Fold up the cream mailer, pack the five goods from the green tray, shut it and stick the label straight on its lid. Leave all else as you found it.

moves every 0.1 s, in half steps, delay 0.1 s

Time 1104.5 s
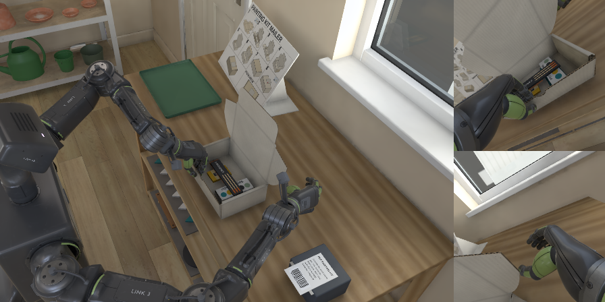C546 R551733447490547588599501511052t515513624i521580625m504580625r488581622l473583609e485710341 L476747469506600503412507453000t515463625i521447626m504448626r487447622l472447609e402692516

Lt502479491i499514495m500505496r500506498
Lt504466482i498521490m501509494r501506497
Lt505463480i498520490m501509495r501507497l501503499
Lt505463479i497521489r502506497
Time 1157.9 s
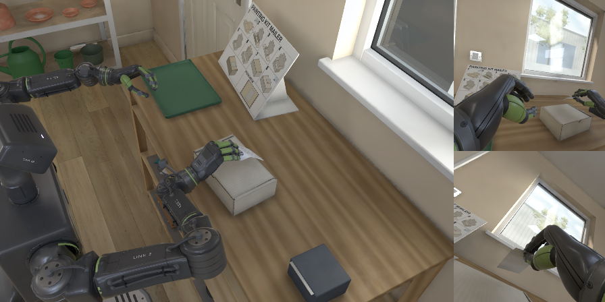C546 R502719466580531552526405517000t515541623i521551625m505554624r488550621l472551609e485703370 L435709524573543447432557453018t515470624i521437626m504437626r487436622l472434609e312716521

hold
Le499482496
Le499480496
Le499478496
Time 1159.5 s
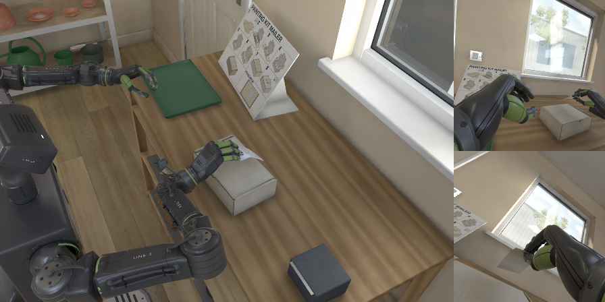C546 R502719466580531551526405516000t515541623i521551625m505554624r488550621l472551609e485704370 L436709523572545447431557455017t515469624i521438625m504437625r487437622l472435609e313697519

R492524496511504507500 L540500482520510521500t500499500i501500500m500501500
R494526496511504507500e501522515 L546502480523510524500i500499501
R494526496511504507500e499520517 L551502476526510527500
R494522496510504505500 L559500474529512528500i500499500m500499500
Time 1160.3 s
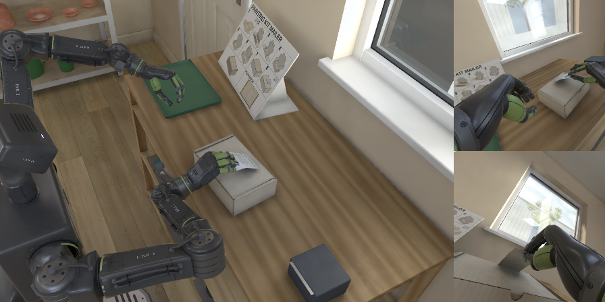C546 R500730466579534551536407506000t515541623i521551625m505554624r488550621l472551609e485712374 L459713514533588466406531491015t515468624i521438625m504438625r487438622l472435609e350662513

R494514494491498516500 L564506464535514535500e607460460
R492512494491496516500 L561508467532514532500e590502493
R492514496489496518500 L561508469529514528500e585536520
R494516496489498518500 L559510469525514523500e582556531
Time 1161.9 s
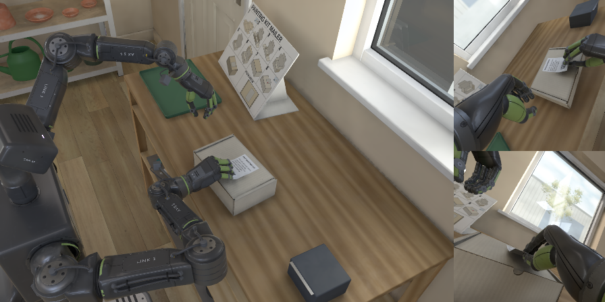C546 R498737464567557548555419519000t515540623i521550625m505553624r488550621l472551609e486711370 L478717505499600493401500512016t515469624i521438625m504438625r487438622l472435609e379667513

Rt502511496m500498499r501497498
hold
L497498499502502499500
L494496502504502499500
L491494503504504499500
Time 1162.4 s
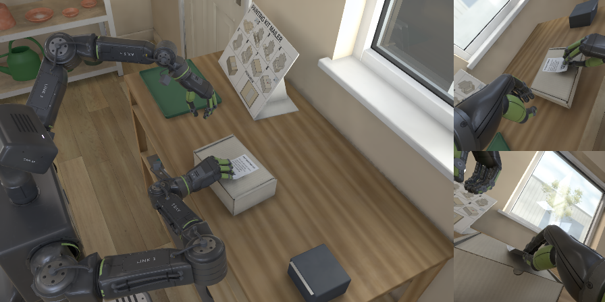C546 R498737464567557548555419519000t515540623i521550625m505553624r488550621l472551609e486711370 L477717506500600494401500513016t515469624i521438625m504438625r487438622l472435609e378667513

L489492504506506498500
L485490507508508497500e488490496
L482490510510510499500
L481488513512512498500
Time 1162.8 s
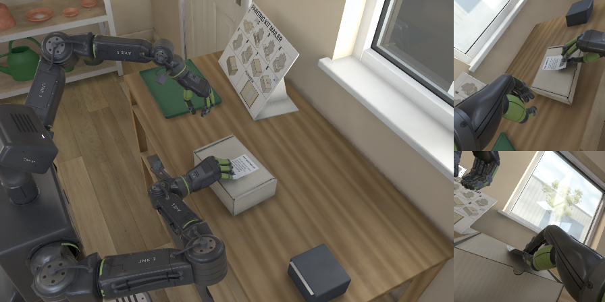C546 R498737464567557548555419519000t515540623i521550625m505553624r488550621l472551609e486711370 L475716508501600499402501517016t515469624i521438625m504438625r487438622l472435609e375665513

L478488516513512496500e478492499
L475486515513514496500e475488496
L472486516516516497500e472490499
L470486518518518496500e470492499
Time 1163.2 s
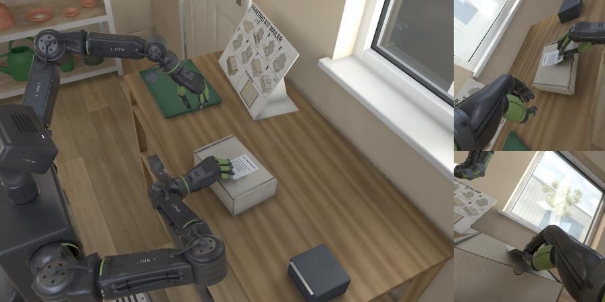C546 R498737464567557548555419519000t515540623i521550625m505553624r488550621l472551609e486711370 L470713512504600508404502528016t515469624i521438625m504438625r487438622l472435609e370663513

L467484520517518494500e466492499
L465484520519520494500e463492498
L462484519521522495500e461492498
L460486520521524495500e460494499
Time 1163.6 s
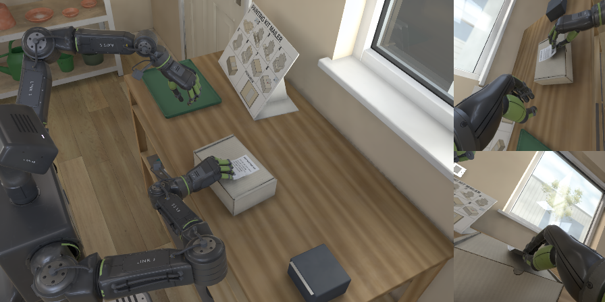C546 R498737464567557548555419519000t515540623i521550625m505553623r488550621l472551609e486711370 L463711517511597521409501542016t515469624i521438625m504438625r487438622l472435609e362662513

L458486520521526495500e457496498
L458486518523526494500e455498498
L457486517523528492500e451500498
L455488515525528492500e450502496
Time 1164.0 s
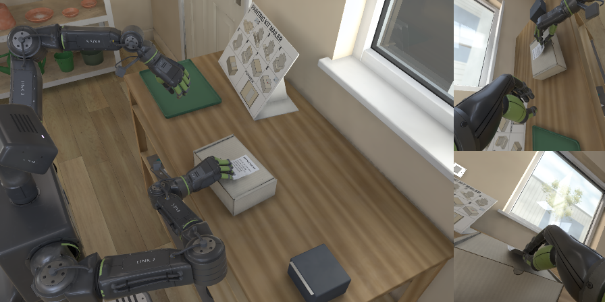C546 R498737464567557548555419519000t515540623i521550625m505553623r488550621l472551609e486711370 L454708522521592535419496558016t515469624i521438625m504438625r487438622l472435609e351661512

L455490515525530492500e448504496
L457490510527532491500e449506498
L458492508526534489500e449510498
L457494504526536489500e446516497
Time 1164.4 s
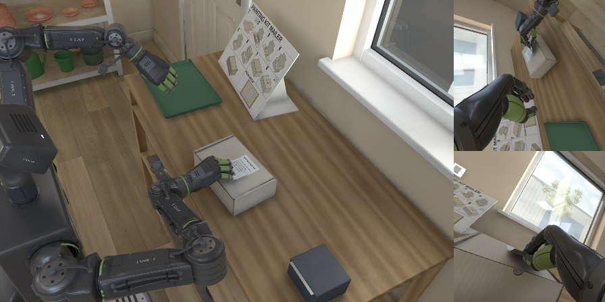C546 R498737464567557548555419519000t515540623i521550625m505553623r488550621l472551609e486711370 L447706526534583544432490572016t515469624i521438625m504438625r487438622l472435609e342662512

Rm499499500 L460496499528536489500e446518497
L463498496529538486500e449522498
L465498491530540483500e449526498
L470500485530540482500e451530499
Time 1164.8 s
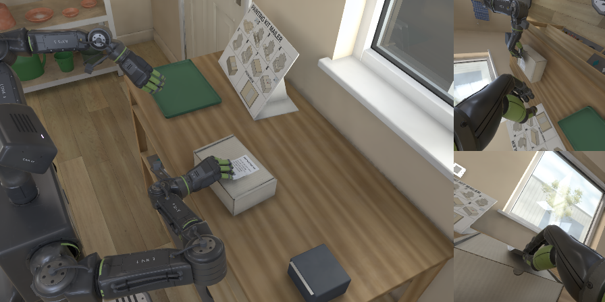C546 R498737464567557548555419519000t515540623i521550625m504554624r488550621l472551609e486711370 L438705526555569547452479585016t515469624i521438625m504438625r487438622l472435609e330666511

L473500482529542480500e452534501
L478498480530542475500e453542505
L482496479527540468500e455556511
L489492479523536461500e459570516
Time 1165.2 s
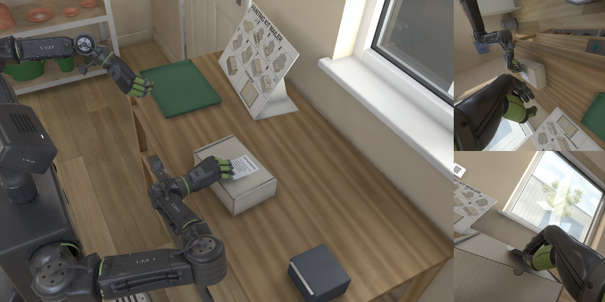C546 R498737464567557548555419519000t515540623i521550625m503554624r488550621l472551609e486711370 L433704522581544538478464590016t515469624i521438625m504438625r487438622l472435609e317678512

L502486487515528457500e470580525
L516482497503520453500e489594535
L530480507490510453500e506604542
L545480514481504456500e526604546
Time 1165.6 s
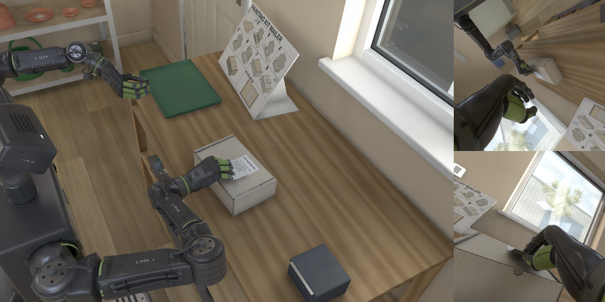C546 R498737464567557548555419519000t515540623i521550625m503554624r488549620l472551609e486711370 L434701520596515524483462591016t515469624i521438625m504438625r487438622l472435609e313692517

L558482514474502460500e548596547
L568484507471502465500
Rt501511497r500497498e499500503 L580484492471504470500e580578538
L589484476473506475500e594566536
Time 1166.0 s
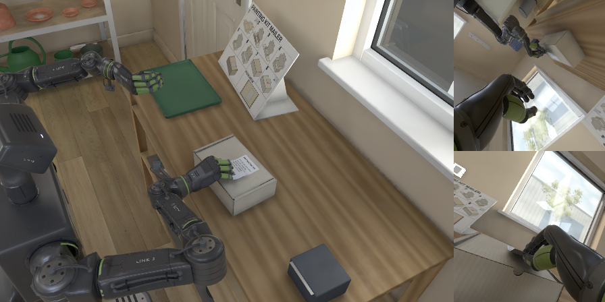C546 R498737464567557548555419519000t515540623i521550625m503554624r488549620l472551609e486711370 L448696523597487522477488597016t515469624i521438625m504438625r487438622l472435609e327718529

L596480459478508480500e604550528
L600478439484510482500e613530521
L605474423487512485500e623514514
L605468412490510489500e624500505
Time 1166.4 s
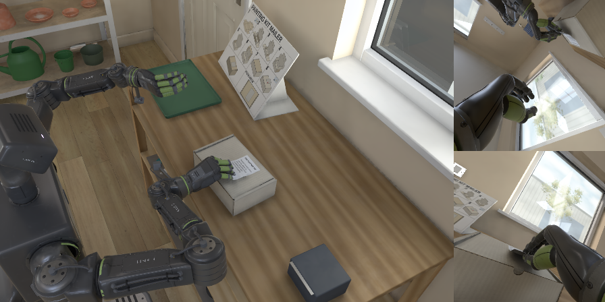C546 R498737464567557548555419519000t515540624i521550625m503554624r488549620l472551609e486711370 L467692515596477518482506598016t515469624i521438625m504438625r487438622l472435609e346724533

L605462405491502492500e627482495
L603454411492492494500e621472485
Re501492502 L597452430490480495500e611462478
Rt502512496i499489496m501498500r501499499l500499500 L583452457486470496500e595458474
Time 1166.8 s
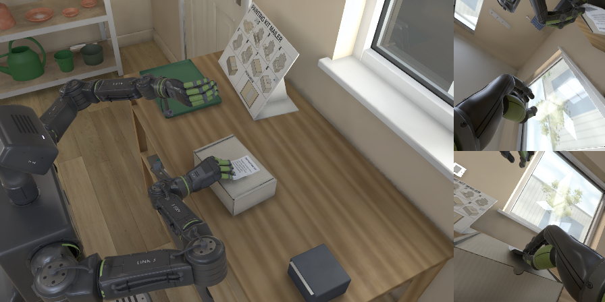C546 R498737464567557548555419519000t514540624i521550625m503554624r488549620l472551609e486710370 L493683494594472520483515597016t515469624i521438625m504438625r487438622l472435609e379719531

Re500502500 L566470482486462503500e575464473
L549472501489458506500e559466474
Rt501513495m500497499r500499500l500499500 L537482511490458508500e554464471
L529492518489456510500e545466472
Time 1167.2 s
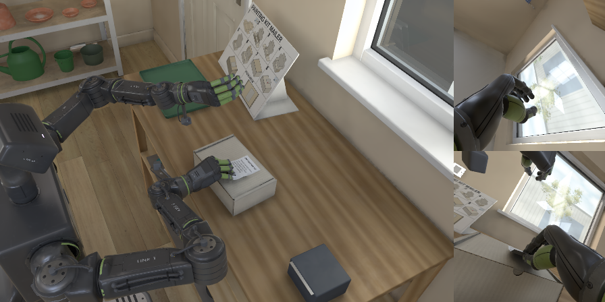C546 R498737464567557548555419519000t515540624i520550625m504553625r489549619l472550609e486710370 L507676491585477548457522587016t515469624i521438625m504438625r487438622l472435609e394711525

L518498517490456514500e543470471
L510504516492456515500e540470470
L500508513495456516500e538468468
L491510511496456520500
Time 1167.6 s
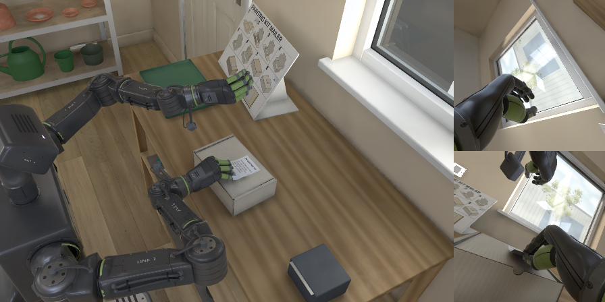C546 R498737464567557548555419519000t514540624i520550625m504553624r488549620l472549609e486710370 L511677495567488574429521567016t515469624i521438625m504438625r487438622l472435609e403703518

L484514508497458522500
L479516505498460524500
L472518505496460527500
L466524505493458530500
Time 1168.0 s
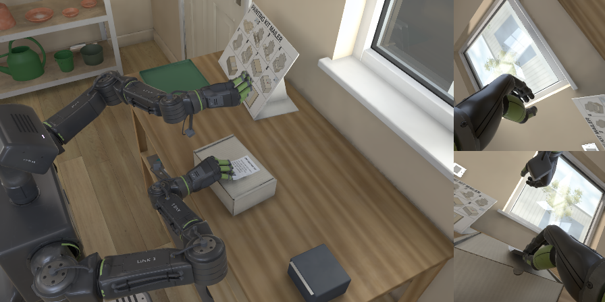C546 R498737464567557548555419519000t514540624i520550625m504553624r488549620l472549609e486710370 L506681498542499591410508542016t515469624i521438625m504438625r487438622l472435609e410697511

L464536506485460537500e527472461
L466546507474464541500e522476465
L473550509465474539500e520488472
L483554506459484535500e515500482
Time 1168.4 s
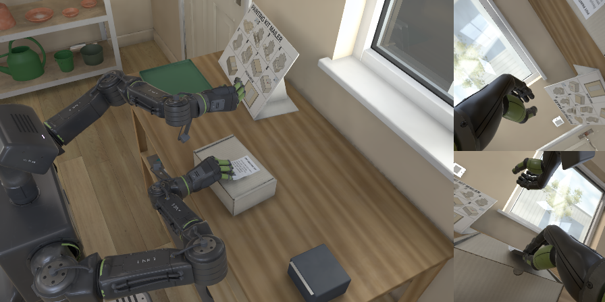C546 R498737464567557548555419519000t514540624i520550625m504553624r488549620l472549609e486710370 L499689499516516597402488518016t515469624i521438625m504438625r487438622l472435609e414693505

L491554503453490530500e509504490
L495552497451496525500e507508496
L498546494449498519500e506510498
L501542491450500515500e503512501
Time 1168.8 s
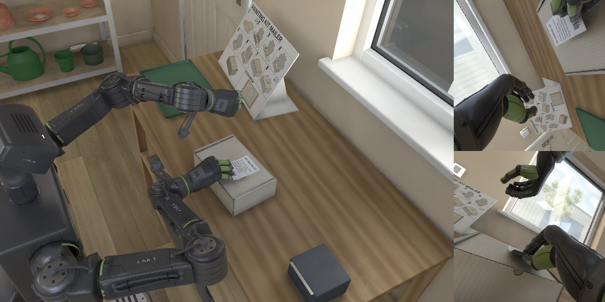C546 R498737464567557548555419519000t514540624i520549625m504553624r488549620l472549609e486710370 L496703500501549587406471517016t515469624i521438625m504438625r487438622l472435609e416693503

L502534487451500512500e503512501
Rt502514495 L501530485453500510500e501514504
L501524483454500507500e501512504
L501518485457500504500e498512507
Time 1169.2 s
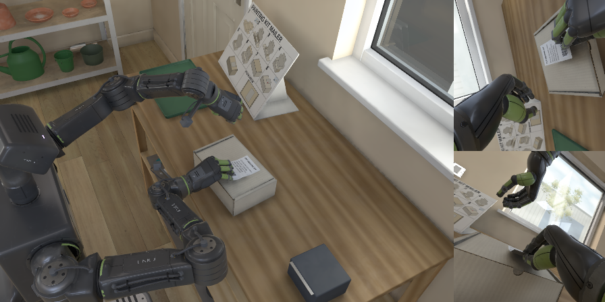C546 R498737464567557548555419519000t514540624i520550625m504553625r488549620l472549609e486710370 L497713495494580560409471530016t515469624i521438625m504438625r487438622l472435609e417697504

L501512485459502503500e503512503
L502508482463502504500e501510502
L501506483467500503500e503508501
L501500485469498502500e502508499
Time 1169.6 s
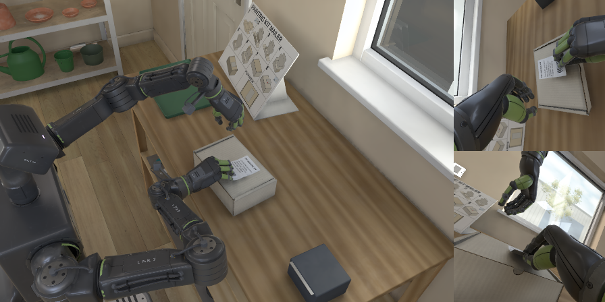C546 R498737464567557548555419519000t514540624i520550625m504553625r488549620l472549609e486710370 L497716491492594534410478538016t515469624i521438625m504438625r487438622l472435609e417699504

L501500489471500501500e501510502
L501498489475500500500e503508501
L499498492481500500500e501506502
L499496492484500501500e498502501
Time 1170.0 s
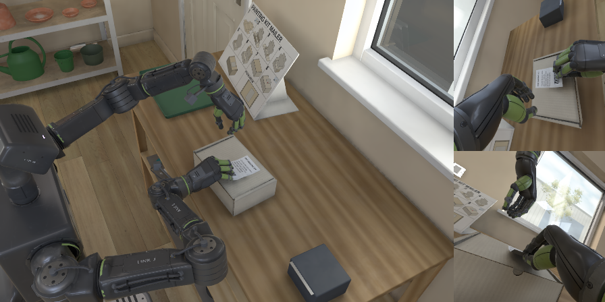C546 R498737464567557548555419519000t514540624i520550625m504553625r488550620l472549609e486710370 L498717488491599514410486542016t515469624i521438625m504438625r487438622l472435609e417700505

L500496494487498500500e502504499
Rt503514495m500497498r499500500 L501498496491498499500
L499498496494500500500
hold
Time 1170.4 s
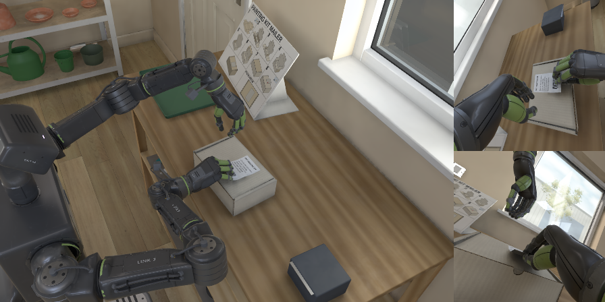C546 R498737464567557548555419519000t514540624i520550625m504553624r488550620l472549609e486710370 L498717486491599505410489542016t515469624i521438625m504438625r487438622l472435609e417701505

hold
R497498499
hold
hold
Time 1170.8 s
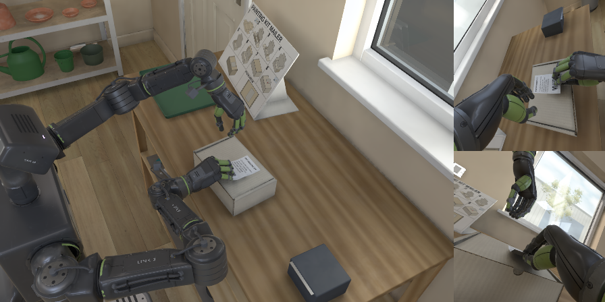C546 R498737464567557548555419519000t514540624i520550625m504553624r487550620l472549609e486710370 L498717486490599504410489542016t515469624i521438625m504438625r487438622l472435609e417701505

L498498501
hold
hold
L501500496
L515508476500502500500
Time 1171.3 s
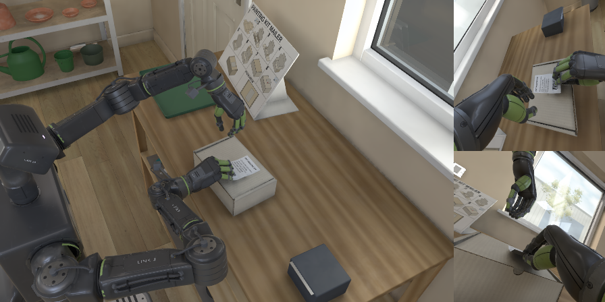C546 R498737464567557548555419519000t514540624i520550625m504553624r487550620l472549609e486710370 L498717486490599504410489542016t515469624i521438625m504438625r487438622l472435609e417701505

L532518456
L539524447500504500500
L538526449
L528532463501502497500
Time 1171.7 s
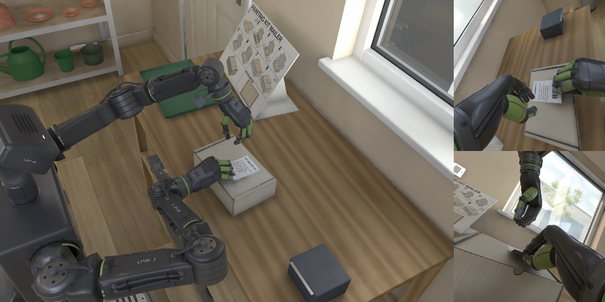C546 R498737464567557548555419519000t514540624i520550625m504553624r487550620l472549609e486710370 L504721479490599504411489544016t515469624i521438625m504438625r487438622l472435609e422702498

L518538477
L508542487
L502538493e497520509
L497522499
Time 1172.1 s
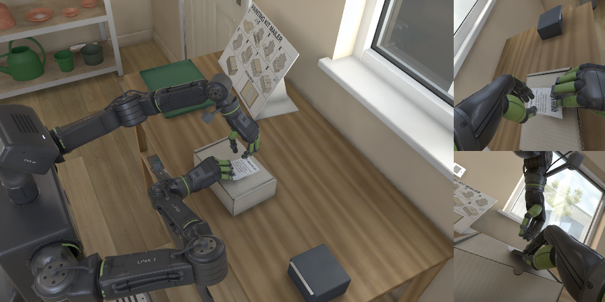C546 R498737464567557548555419519000t514540624i520550625m504553624r487550620l472549609e486710370 L509730473491599505411490545016t515469624i521438625m504438625r487438622l472435609e424707496

hold
hold
hold
hold
